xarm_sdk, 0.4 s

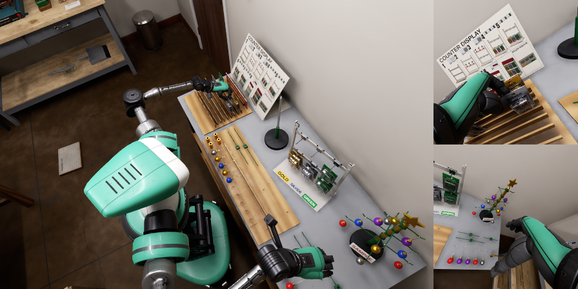R 506 -309 433, 0 0 -100, 100 0 0, 96, tips 15 -12 123, 21 106 124, 4 106 125, -13 107 122, -28 104 102. L 381 606 114, 21 -6 -98, -93 -32 -18, 0, tips 15 -42 123, 24 -53 125, 6 -53 124, -10 -42 57, -22 -41 52. Base. Camera 354 -392 1301, -5 51 -86, 98 -12 -13
right.set_servo_cartesian([506.0, -309.1, 433.4, 179.9, 0.0, 90.0])
right.set_gripper_position(850)
right.move_thumb(14.9, -12.0, 123.1)
right.move_index(21.1, 105.6, 124.2)
right.move_middle(3.9, 106.3, 125.3)
right.move_ring(-12.5, 106.7, 121.6)
right.move_little(-28.2, 104.4, 102.2)
left.set_servo_cartesian([380.6, 606.0, 113.8, -169.6, -7.1, -72.5])
left.set_gripper_position(0)
left.move_thumb(15.1, -41.7, 123.5)
left.move_index(23.7, -53.2, 124.9)
left.move_middle(6.4, -53.4, 124.2)
left.move_ring(-10.0, -41.6, 56.9)
left.move_little(-22.0, -41.3, 51.8)
base.move(0.0, 0.0, 0.0)

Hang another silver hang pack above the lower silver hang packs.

right.set_servo_cartesian([506.1, -309.3, 433.4, 179.9, 0.0, 90.0])
left.set_servo_cartesian([379.8, 605.9, 131.1, -169.6, -7.1, -72.5])
left.move_thumb(17.1, -53.7, 119.5)
left.move_index(22.2, -47.3, 122.6)
left.move_middle(5.9, -49.1, 122.1)
left.move_ring(-10.0, -42.8, 55.8)
left.move_little(-21.9, -41.6, 51.0)
